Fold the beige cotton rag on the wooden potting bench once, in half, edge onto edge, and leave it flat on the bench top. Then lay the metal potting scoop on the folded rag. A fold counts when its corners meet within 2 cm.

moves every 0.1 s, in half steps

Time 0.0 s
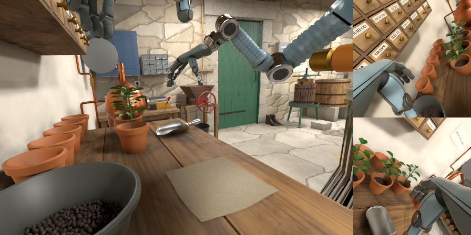C513 R508505432500600500410500543108t516523626i525655627m507655627r489656622l472656603e605496440 L488480317500600500590500457108t516477626i525345627m506345627r489344622l472344603e560477252

hold
Ri499500500m500498500
Ri497500500m499478502r500488503l500497502
Ri494500500m498444491r499453501l502470515
Ri493500500m500427472r500421478l507429508
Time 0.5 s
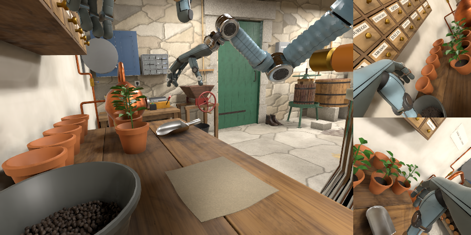C513 R508506432500600500410500543096t516523626i520655627m505615625r488625626l473638614e605496440 L488480317500600500590500457108t516477626i525345627m506345627r489344622l472344603e560477252

Ri494500500m502440455r501424450l509413473
Ri497500500r501456452l505439449
Rr502486472l502476457
Rm500497494r501498495l501496481
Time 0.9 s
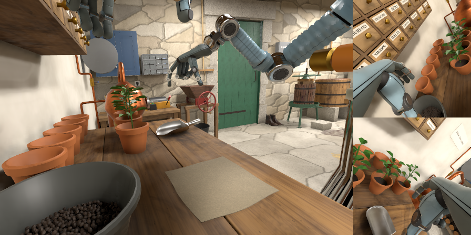C513 R508506432500600500410500543073t516523627i516655627m507570584r490564575l479561570e605496440 L488480317500600500590500457108t516477626i525345627m506345627r489344622l472344603e560477252

Rr501499497l502500496
R501500496t500503501i500494500l501500494
R503504480500494500500t500511500i500488500r500500497
R506508460500488500500t500511500i500488500
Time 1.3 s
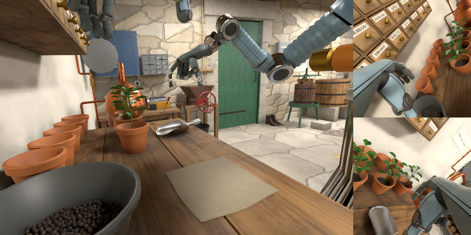C513 R508506429500600500408500540061t516530628i516646627m507569582r491563572l479561564e605496440 L488480317500600500590500457108t516477626i525345627m506345627r489344622l472344603e560477252

R510512439500484500500i500488500
R511516419500478500500t500511500i500488500
R512520409500476500500t500509501i500488500
R513522403500474500500i500488500
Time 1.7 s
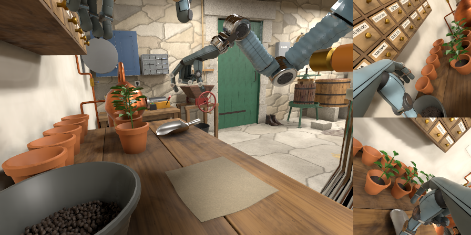C513 R511510413500600500404500527046t516538629i516633627m507569582r490563572l479561563e605500436 L488480317500600500590500457108t516477626i525345627m506345627r489344622l472344603e560477252

R511520403500474500500t500506499i500495500 L502498500
R511520403498474500500t500507500i500495500
R513522403498472500500t500508500i500499500
R514520401498472500500t500501500i500496500m500499498r500500498l501500498
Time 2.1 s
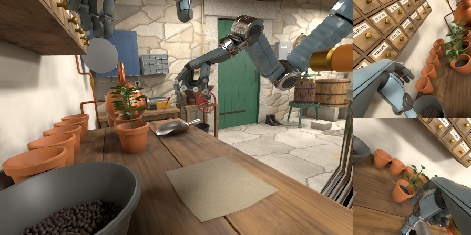C513 R513514391500600501400500506035t516547628i516626627m507569582r490563572l479561563e605504430 L488480317500600500590500457108t516477626i525345627m506345627r489344622l472344603e560477252

R513520403498474500500t500503500i500499500m500499500r500500499l501500500e490506474
R513520403500474500500t500505500i500499500r500500501l501500500
R513520403500474500500t500504500r500500501
R513520403498472500500t500504500e481496481
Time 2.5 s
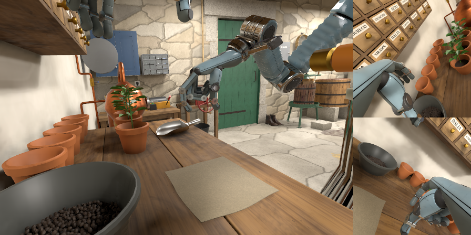C513 R516520366500600501401500484030t517551628i516625627m507569582r491563572l479561563e602505423 L488480317500600500590500457108t516477626i525345627m506345627r489344622l472344603e560477252

R513524405498472500500t499500500i500498500m500500499r500500499l501500499e475486490
R513530407498472500500t499501500i500497500m500499496r500500497l501500497e480492483
R512544415498472500500i500499500m500500499r499500500l501500500
R510560427500476500500t500502500i500502500r500500501
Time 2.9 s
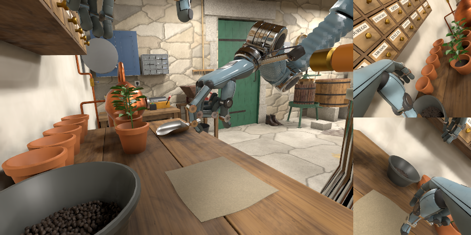C513 R519528346500600501407501463028t516551628i516623627m507569581r491563570l479561562e598504419 L488480317500600500590500457108t516477626i525345627m506345627r489344622l472344603e560477252

R508572447498486500500m500500501
R505576466
R502564486
R501546496500500502500
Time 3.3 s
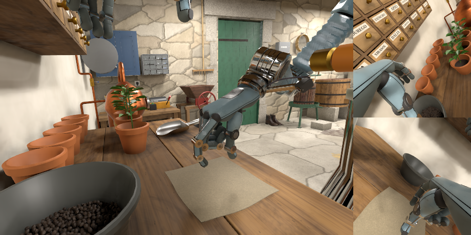C513 R520543339500600500409500459028t517552628i516625627m507569582r491563571l480561563e601508413 L488480317500600500590500457108t516477626i525345627m506345627r489344622l472344603e560477252

R500526500
R502508502
hold
hold
hold
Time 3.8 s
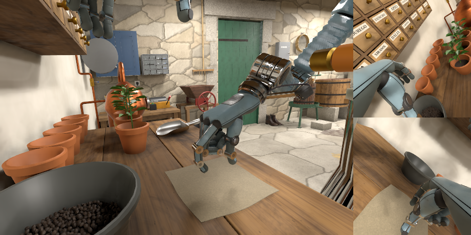C513 R520545339500600500409500459028t517552628i516625627m507569582r491563571l480561563e602509413 L488480317500600500590500457108t516477626i525345627m506345627r489344622l472344603e560477252

hold
R492510501500502500500
R486522502500504500500
R490530500
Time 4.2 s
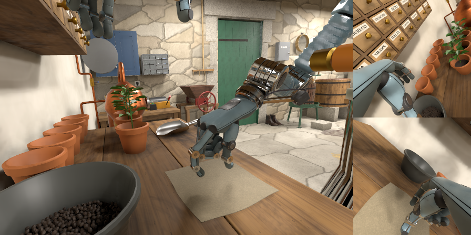C513 R518548339500600500408500461028t517552628i516625627m507569582r491563571l480561563e602509412 L488480317500600500590500457108t516477626i525345627m506345627r489344622l472344603e560477252

R496534501
R500528500
R502520500
R505512507500502500500
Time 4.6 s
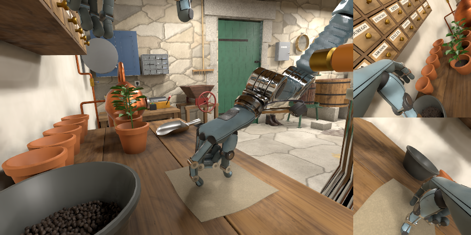C513 R518553339500600500408500461028t516552628i516625627m507569582r491563571l480561563e603510410 L488480317500600500590500457108t516477626i525345627m506345627r489344622l472344603e560477252

R512510514t500502500
R521510524500504500500
R529510531500506500500e528512525
R533510536500508500500
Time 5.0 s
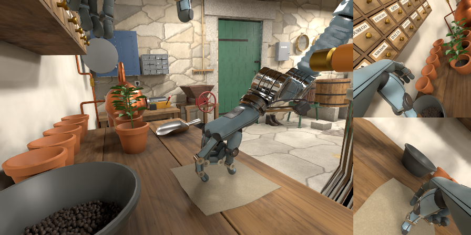C513 R521553343500600500407500463026t517555628i516625627m507569582r491563571l480561563e607512414 L488480317500600500590500457108t516477626i525345627m506345627r489344622l472344603e560477252

R532510538500508500500t499499499
R532510538500506500500 L500500500
R533510536502506500500t499498499
R529510531502506498500t498497500
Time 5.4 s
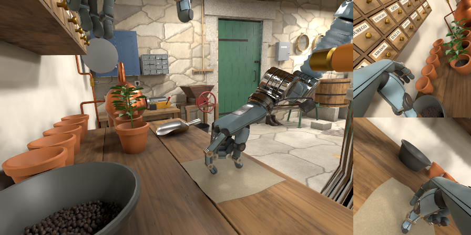C513 R528553350500600500405499468024t517556628i516625627m507569582r491563571l480561563e614514419 L488480317500600500590500457108t516477626i525345627m506345627r489344622l472344603e560477252

R522510526500504498500t498495500
R514510516500502500500
hold
Rt499497500
hold
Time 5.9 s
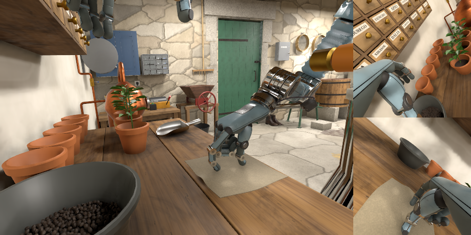C513 R530553353500600500405500470027t516554628i516625627m506569582r491563571l480561563e617515420 L488480317500600500590500457108t516477626i525345627m506345627r489344622l472344603e560477252

Rt500503499i500495500
R503506505t500504499
R503504505t500505499i500495500
Rt500505499i500495500
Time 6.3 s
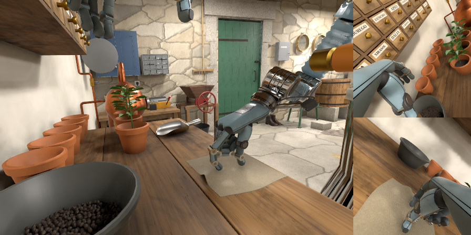C513 R531553353500600500405500470020t517559627i516620627m506570582r491563571l480561563e618515421 L488480317500600500590500457108t516477626i525345627m506345627r489344622l472344603e560477252

Rt500505499i500495500
Rt500505499i500495500
Rt499505499i500495500
Rt499505499i500495500
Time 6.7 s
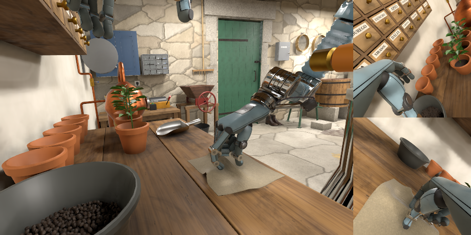C513 R531553353500600500405500470011t517565627i516615627m506570582r491563571l480561563e618515421 L488480317500600500590500457108t516477626i525345627m506345627r489344622l472344603e560477252

Rt499505501i500495500
Rt499505500i500495500
Ri500495501
Rt499506499i500495500
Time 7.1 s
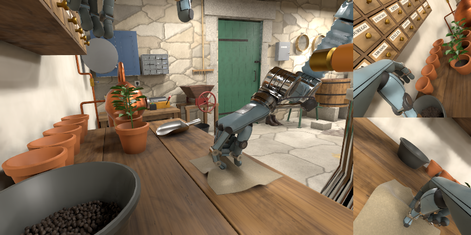C513 R531553353500600500405500470005t517568627i516610627m506569582r491563571l480561563e618515421 L488480317500600500590500457108t516477626i525345627m506345627r489344622l472344603e560477252

Ri500495500
Ri500495500
Ri500495500
hold
Rt499500501i500495500
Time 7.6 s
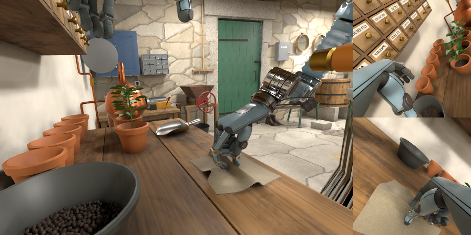C513 R531553353500600500405500470000t517572627i516606627m506569582r491563571l480561563e618515421 L488480317500600500590500457108t516477626i525345627m506345627r489344622l472344603e560477252

Rt499497501
Rt499501500i501496499
Rt499513495i503482496m501500497r499500497l500500497
Rt501522490i505473491m501499496r500499496l501500496
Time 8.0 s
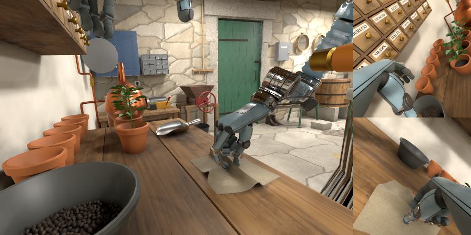C513 R531553353500600500405500470000t518576627i517601626m506567582r491563571l479561562e618515421 L488480317500600500590500457108t516477626i525345627m506345627r489344622l472344603e560477252

Rt501521489i505473491m501499496
Rt500520491i504477491m501499496r500500496l501500496
Rr499500496
Rm501499496r499500496l501500497
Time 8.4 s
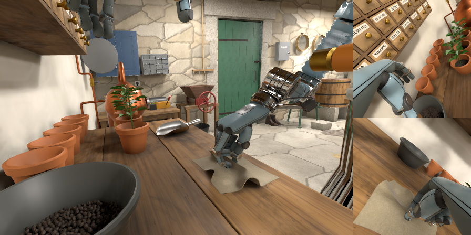C513 R531553353500600500405500470000t519580625i519595625m507568581r491562566l479561558e618515421 L488480317500600500590500457108t516477626i525345627m506345627r489344622l472344603e560477252

Ri504477491r499500496l501500497
Rm500499496r500500496l501500497
R500494500500504500500r500500496l500500497
R496480499500510500500t500520491r500501497l500500497
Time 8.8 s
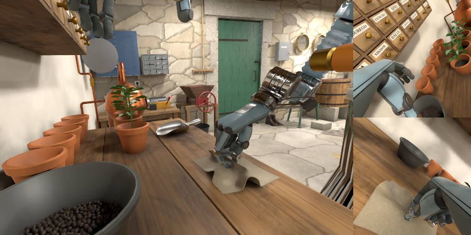C513 R531553353500600500404500471000t518580625i518595626m506569580r491561561l479561554e618515420 L488480317500600500590500457108t516477626i525345627m506345627r489344622l472344603e560477252

R490462496500514500500m501499496l500501498
R485452494500516500500r499502499l500501498
R483458493500512500500i505476490r499502499l500501498
R492480497500506500500t500521490i505474490m500499496r499502499
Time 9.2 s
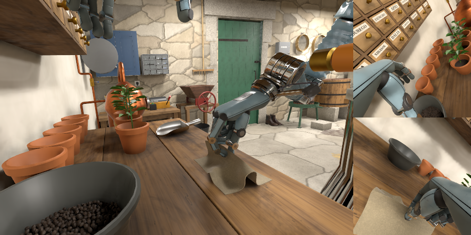C513 R528544352500600500402500481000t518581626i518595626m507570580r490563559l478562551e614515415 L488480317500600500590500457108t516477626i525345627m506345627r489344622l472344603e560477252

Rr499502499
hold
Rt500522489i505474489m501499496
hold
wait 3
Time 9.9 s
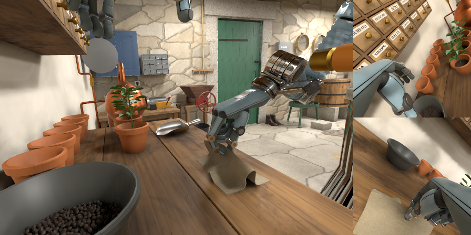C513 R527544352500600500402500482000t518581626i518595626m507571579r490565558l478562551e614515414 L488480317500600500590500457108t516477626i525345627m506345627r489344622l472344603e560477252

R475482492e469486493
R450468482
R437472476
R435484476 L500500500
